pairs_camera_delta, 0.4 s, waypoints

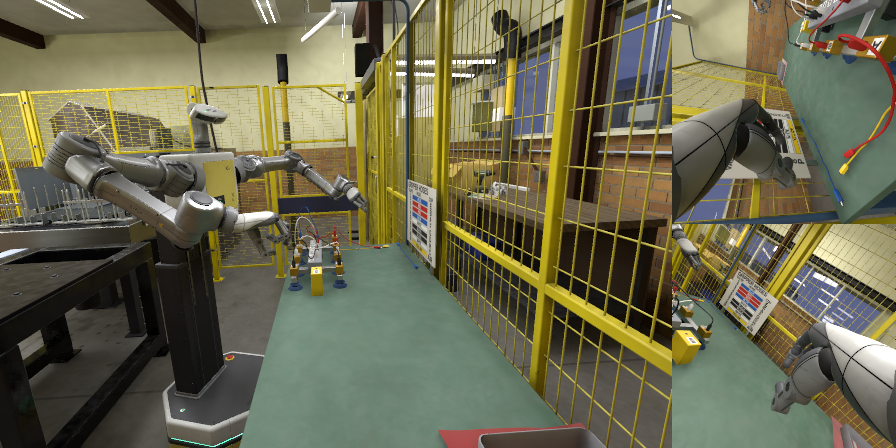R -147 66 897, 47 79 40, 77 -58 26, 12, tips 16 30 123, 18 71 124, 7 47 81, -11 43 72. L 155 -64 1740, 70 71 -2, 7 -3 100, 12, tips 16 -31 122, 18 -71 123, 7 -47 80, -11 -44 71. Base. Camera 1369, -4 -97 -22

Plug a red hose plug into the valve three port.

R: position x=+0 y=+0 z=+0 grip=+1 thumb thumb_x=+0 thumb_y=+0 thumb_z=+0 index index_x=+0 index_y=+0 index_z=+0 middle middle_x=+0 middle_y=+0 middle_z=+0 ring ring_x=+0 ring_y=+0 ring_z=+0 | L: position x=+41 y=+117 z=-12 rotation rx=+7.8 ry=+7.8 rz=-9.4 grip=-1 thumb thumb_x=+0 thumb_y=+0 thumb_z=+0 index index_x=+0 index_y=+0 index_z=+0 middle middle_x=+0 middle_y=+1 middle_z=+0 ring ring_x=+0 ring_y=+0 ring_z=-1 | base forward=+0 left=+0 turn_left=+0.0
